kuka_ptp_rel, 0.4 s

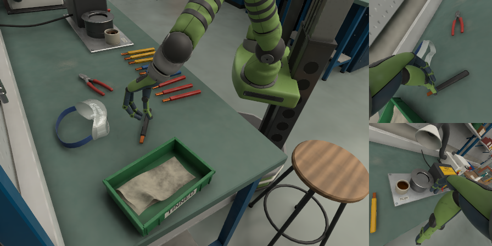R joints -49 37 -24 79 -28 45 42, 682 34 216, 0 0 -100, 100 0 0, 118, tips 15 -28 141, 23 110 144, 6 110 144. L joints -7 24 -74 99 -124 -42 91, 453 701 71, -10 9 -99, -99 -15 9, 17, tips 15 -25 146, 23 -57 144, 6 -57 144. Torso joints 397. Camera 251 1271 599, 9 -73 -68, -97 -20 9

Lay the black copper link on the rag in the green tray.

L: PTP_REL {A1 -0.07, A2 -0.26, A3 1.59, A4 2.70, A5 2.52, A6 2.53, A7 -1.87}
L: GRIP(33.3)
L: SET_thumb({thumb_x 0.0, thumb_y 7.5, thumb_z 0.1})
L: SET_index({index_x 0.0, index_y -6.3, index_z -0.1})
L: SET_middle({middle_x 0.0, middle_y -6.5, middle_z 0.0})
